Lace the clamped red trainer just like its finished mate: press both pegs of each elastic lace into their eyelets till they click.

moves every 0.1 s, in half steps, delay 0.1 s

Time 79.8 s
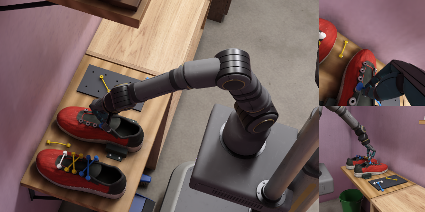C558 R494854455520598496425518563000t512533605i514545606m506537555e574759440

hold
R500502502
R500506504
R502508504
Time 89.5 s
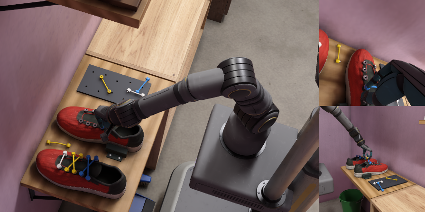C558 R495854450505600496440507580004t513526604i513549604m506537562e576759434

R504512502i498510503
Ri498511503
hold
Ri498512503
Ri498513503
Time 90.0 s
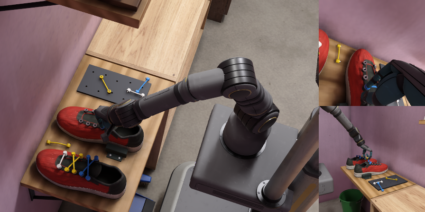C558 R495854450505600496440507579004t513526604i513549604m506537562e576759434

Ri498514503
R502512504i498515503
R502506504
R500500502i498516502
R498494500i498516502
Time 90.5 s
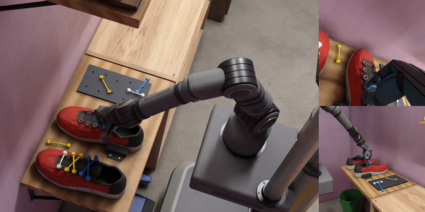C558 R495854449505600496440507579006t513526604i513552605m506537562e576759434

R498490500
R496488500
Ri500495499
Ri501489498
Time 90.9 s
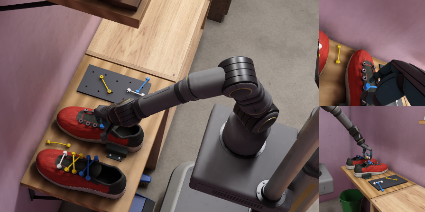C558 R495853449506600496440507580013t513526604i511566607m506537562e577758435

R500502502i501489498
R502506504i501493499
R503510506
R503512506
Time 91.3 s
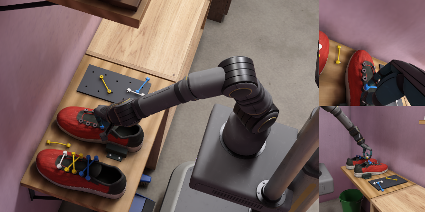C558 R495853449506600495440507580007t513526604i513554605m506537562e577758435

R502510504
R502508504
R502506504
R502508504
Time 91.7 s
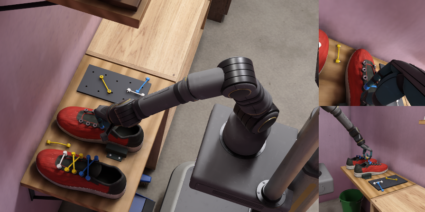C558 R495854450506600495440507580006t513526604i513552605m506537562e576759435

R502508504
R502510504i499502501
R502512502i499503501
R504512502i499504501
R504514500
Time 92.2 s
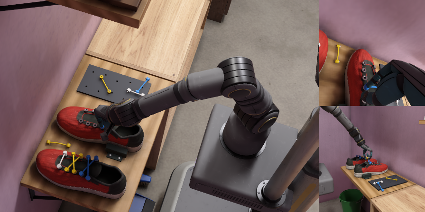C558 R495854450505600496440507579005t513526604i513550605m506537562e576759435

Ri499506501
Ri499506502
Ri499507502
hold
R504514502i499508502
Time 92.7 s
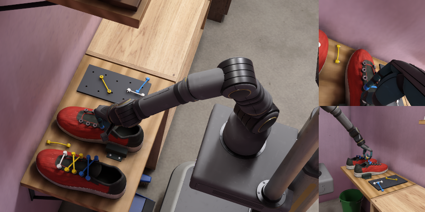C558 R495854450505600496440506579005t513526604i513551605m506537562e576759434

hold
R504510500
R504502496i499509502
R504494500
